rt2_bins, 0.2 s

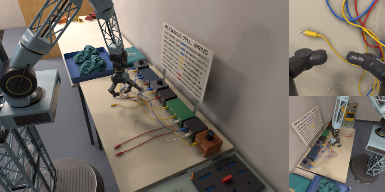R 522 230 85, 1 0 -100, 96 26 1, 32, tips 0 -28 157, 30 124 157, 0 27 160, -30 124 157. Base. Camera 413 -843 909, 19 76 -62, 97 -23 1

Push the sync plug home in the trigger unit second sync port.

0 135 129 129 128 128 188 202 128 128 128 128 128 128 128 128 128 128 128 128 128 128 128
